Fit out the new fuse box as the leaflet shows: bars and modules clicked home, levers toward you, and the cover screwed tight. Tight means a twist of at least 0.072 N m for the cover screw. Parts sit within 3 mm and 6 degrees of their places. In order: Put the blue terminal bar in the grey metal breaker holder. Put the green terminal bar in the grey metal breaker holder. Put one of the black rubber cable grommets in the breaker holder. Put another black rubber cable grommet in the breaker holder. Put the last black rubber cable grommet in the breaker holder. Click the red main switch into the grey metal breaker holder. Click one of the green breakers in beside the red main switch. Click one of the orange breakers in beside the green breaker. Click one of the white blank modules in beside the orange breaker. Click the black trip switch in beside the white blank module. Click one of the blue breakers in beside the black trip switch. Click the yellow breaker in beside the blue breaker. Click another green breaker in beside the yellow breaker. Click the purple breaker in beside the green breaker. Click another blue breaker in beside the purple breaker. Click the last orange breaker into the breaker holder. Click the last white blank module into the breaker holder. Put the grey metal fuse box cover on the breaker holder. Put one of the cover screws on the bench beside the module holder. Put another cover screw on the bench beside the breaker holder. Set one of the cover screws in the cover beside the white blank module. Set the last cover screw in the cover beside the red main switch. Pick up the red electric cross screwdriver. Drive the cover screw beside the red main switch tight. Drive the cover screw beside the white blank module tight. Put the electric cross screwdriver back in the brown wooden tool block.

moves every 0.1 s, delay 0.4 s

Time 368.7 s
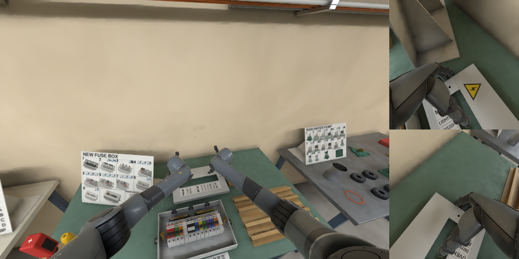C535 R538678384450586508585547525096t517487622i529608623m506608623r482607620e574612292 L475681372543586529587452514096t517513622i529392623m506393624r482394620e446600281 E486534

Rm500486502r501489502 Lm500512503r501511504
Rr501490503 Lm500512503r501510504
Rm500488502r501491503 Lm500512503
Rm500489502r501493503 Lm500514502r501512503
Rm500490502r501494502 Lm500515501r501513503
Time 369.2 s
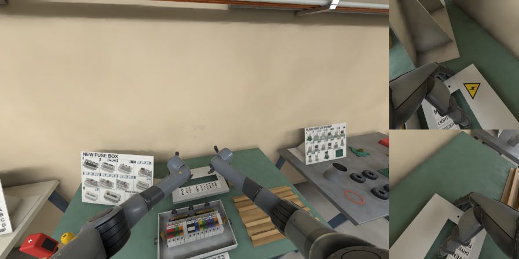C535 R538678384450587507585547525096t517487622i529607623m506604624r482602621e574612292 L475681372542586529587452514096t517513622i529392623m506394624r482395620e446600281 E486534

Rm500490501 Lm500514501r501514502
Rr501493500 Lm500512500r501511501
Rm500489500r500495500 Lm500511500r501508501
Rm500490500r500496499 Lm500509499r501507500
Rr501494500 Lm500507499r501506500
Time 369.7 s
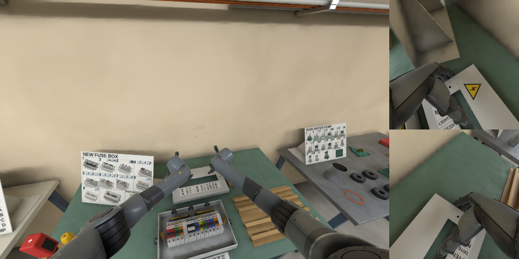C535 R538678384451587507585546525096t517487622i529607623m506605625r482604622e574612292 L475681372542586529587453514096t517513622i529392623m506396625r482397622e446600281 E486534

Ri500499500m500488500 Lm500507500r500505500
Ri500499500m500486501r501491502 Lm500507501
Ri500501499m500485501r501491503 Lm500508502r501506502
Ri501507497m500486502r501491504 Lm500509503r501508503
Rm500487502 Lm500511503r501510504
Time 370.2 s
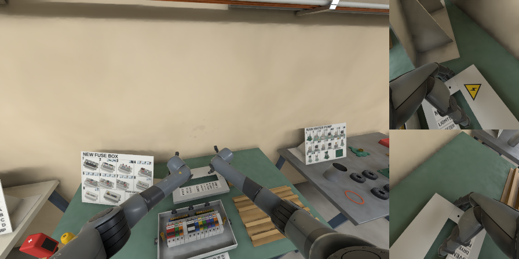C535 R538678384450587507585546525096t517487622i529607623m506606624r482604620e574612292 L475681372542586529587452514096t517513622i529392623m506395624r482397620e446600281 E486534

Rm500488502r501493503 L507497500500500498500m500513503r501512504
Ri500501500m500489502r501494501 Lm500515502r501515503
Ri500498501m500490502r500495500 Lm500516501
Rm500489501r500498499 Lm500514501r501512502
Rr500498499 Lm500511500r501509501
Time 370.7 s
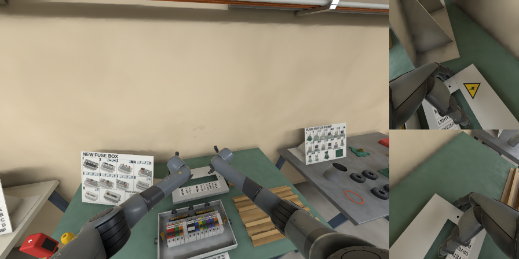C535 R538678384450587507585546525096t517487622i529608623m506604625r482602622e574612292 L475681372542586529587452514096t517513622i529392623m506393625r482394621e446600281 E486534

Rm500488500r500497499 Lm500509500r501507500
Ri500498500r500495500 Lm500507499r500504499
Ri500498501r501493501 Lm500506499
R494496498i500497501m500485501r501491503 L507495501m500506499r500504500
R494493499m500485501r501490504 L507492501m500507500r501505502
